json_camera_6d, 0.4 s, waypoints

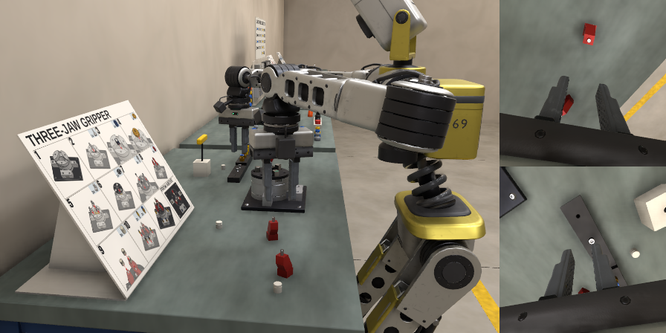R -31 -54 1385, 1 97 26, -91 -10 40, 23. L 58 50 885, 1 96 26, 98 -5 17, 36. Base. Camera 1257, 0 -97 -26
{"right": {"position": [-0.031, -0.054, 1.385], "rotation": [-0.415, 0.238, -0.878, -0.910, -0.100, 0.403], "gripper": 0.023}, "left": {"position": [0.058, 0.050, 0.885], "rotation": [-0.173, -0.258, 0.951, 0.985, -0.051, 0.165], "gripper": 0.036}, "base": [0.000, 0.000, 0.000]}

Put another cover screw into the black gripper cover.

{"right": {"position": [-0.036, -0.028, 1.408], "rotation": [-0.177, 0.255, -0.951, -0.984, -0.037, 0.173], "gripper": 0.023}, "left": {"position": [0.059, 0.051, 0.878], "rotation": [-0.172, -0.258, 0.951, 0.985, -0.051, 0.165], "gripper": 0.036}, "base": [0.000, 0.000, 0.000]}
